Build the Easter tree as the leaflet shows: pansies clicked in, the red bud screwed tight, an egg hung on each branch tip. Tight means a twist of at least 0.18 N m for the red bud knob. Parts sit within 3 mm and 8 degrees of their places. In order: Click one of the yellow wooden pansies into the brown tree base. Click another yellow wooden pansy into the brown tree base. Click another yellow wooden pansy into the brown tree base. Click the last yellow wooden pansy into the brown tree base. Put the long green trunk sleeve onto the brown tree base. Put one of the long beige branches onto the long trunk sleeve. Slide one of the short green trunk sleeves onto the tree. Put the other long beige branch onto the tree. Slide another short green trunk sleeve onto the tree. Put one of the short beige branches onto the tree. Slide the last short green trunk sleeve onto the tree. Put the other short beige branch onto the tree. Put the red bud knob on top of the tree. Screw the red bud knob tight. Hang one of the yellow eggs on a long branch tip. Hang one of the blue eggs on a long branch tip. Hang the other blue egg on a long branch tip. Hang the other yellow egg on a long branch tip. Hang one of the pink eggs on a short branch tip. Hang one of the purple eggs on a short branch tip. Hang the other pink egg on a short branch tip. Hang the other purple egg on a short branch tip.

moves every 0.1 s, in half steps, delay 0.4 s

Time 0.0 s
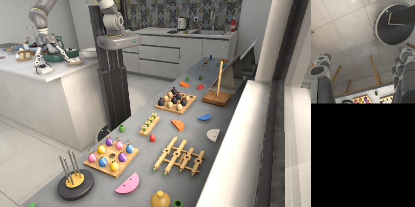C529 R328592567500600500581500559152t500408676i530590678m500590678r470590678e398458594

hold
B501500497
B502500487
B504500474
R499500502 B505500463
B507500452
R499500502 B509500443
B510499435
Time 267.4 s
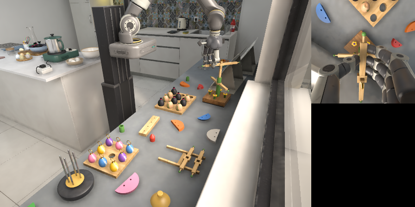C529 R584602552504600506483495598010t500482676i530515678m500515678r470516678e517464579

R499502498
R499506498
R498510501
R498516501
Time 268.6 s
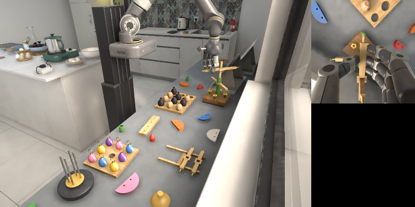C529 R583610552504600506483495598010t500481676i530515678m500515678r470516678e522468578

R497522500
R499520498
R499516498
R499512498
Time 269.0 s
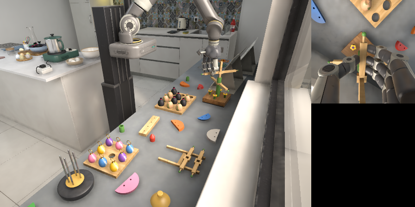C529 R583615553504600506483495598010t500481676i530515678m500515678r470516678e525471578

R500510500
R500510500
hold
R498504501
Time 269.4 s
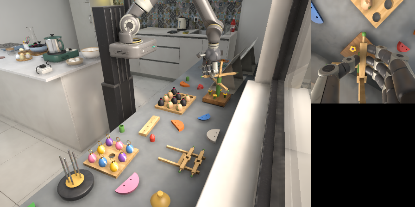C529 R583619552504600506483495598010t500481676i530515678m500515678r470515678e527473577

hold
hold
R499500498
hold
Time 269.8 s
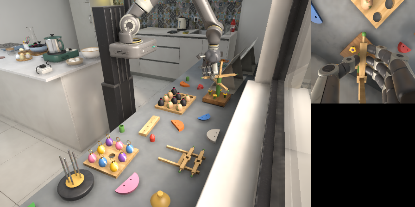C529 R583621553504600506483495598010t500481676i530515678m500515678r470515678e528473577

Rt500509497i500496499m500492497r500496499
Rt500503499i500499499m500497499r500498499
Rt500499500i500501500m500501500r500501500
Rt500498500i500502500m500502500r500502500
Rt500497500i500504500m500503500r500503500
Rt500496500i500505500m500504500r500504500
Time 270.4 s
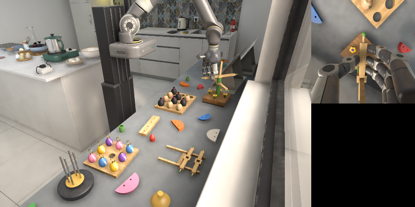C529 R583621552504600506483495598011t500481676i530516678m500515678r470516678e528474577

Rt500488500i500512500m500513500r500512500
Ri500512500m500513500r500512500
hold
hold
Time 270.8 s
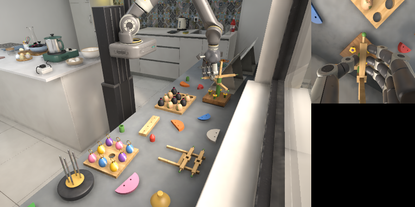C529 R583621552504600506483495598017t500478676i530519678m500518678r470519678e528474577

Rr500502500
hold
hold
hold
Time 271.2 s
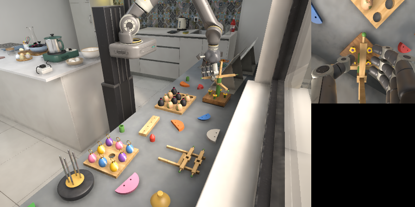C529 R583621552504600506483495598041t500467676i530531678m500531678r470531678e528474577

R497494500
R496486501
R494476499
R490468500
R476468508
R463474520500500497500e461466501
R448484538501500494500e455462503
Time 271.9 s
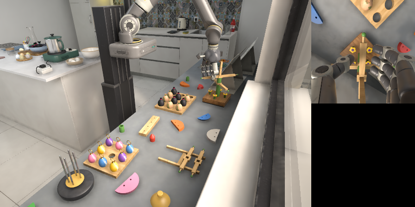C529 R583619553504600506483495598041t500467676i530531678m500531678r470531678e526472578

R438492551501500494500e453464510
R439502562501500494500
R448510571500500493500
R464518579500500493500
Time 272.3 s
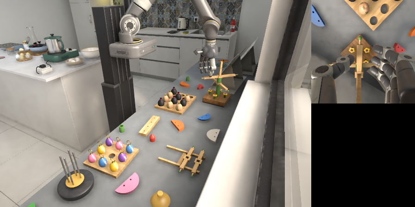C529 R577613556506600506483495598041t500467676i530531678m500531678r470531678e518464579

R477522584501500494500
R488524588504500495500
R492524590502500493500
R494522589501498494500
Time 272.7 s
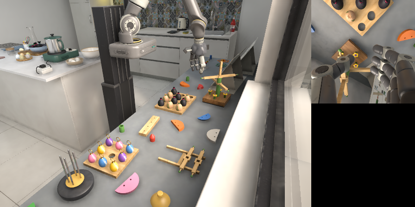C529 R565614570511599506483496598041t500467676i530531678m500531678r470531678e510459583

R491522589501498494500
R492522590502500493500
R493524592502500493500
R496524592502500493500
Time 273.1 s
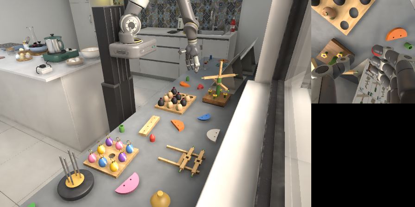C529 R563619590516599507483496598041t500467676i530531678m500531678r470531678e511461591

R494524594502500493500
R495524591502500493500
R496524585502500493500
R497530577501500494500e512530543
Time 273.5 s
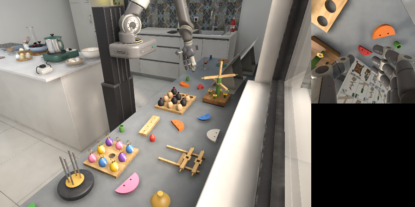C529 R562625612521598507483496598041t500467676i530531678m500531678r470531678e514465600

R497534570502498496500e515534544
R498540558e520536537
R501540552502500499500e523540531
R499540543e522538526
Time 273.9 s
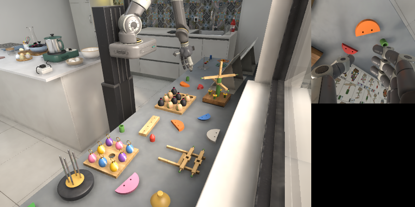C529 R561630629525597508483496598041t500467676i530531678m500531678r470531678e516471610

R497536537e518534524
R498530531
R501528524
R500522520
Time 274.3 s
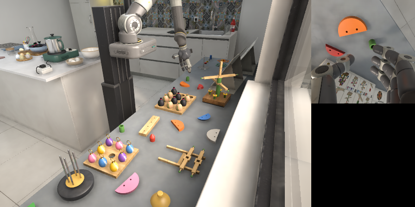C529 R561639642526596509483496598041t500467676i530531678m500531678r470531678e520479619

R498518514
R500512510
R499506506
R500502503
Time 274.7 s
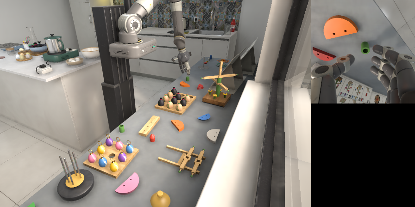C529 R561647649526596509482496598041t500467676i530531678m500531678r470531678e522485624

hold
hold
hold
R500502500
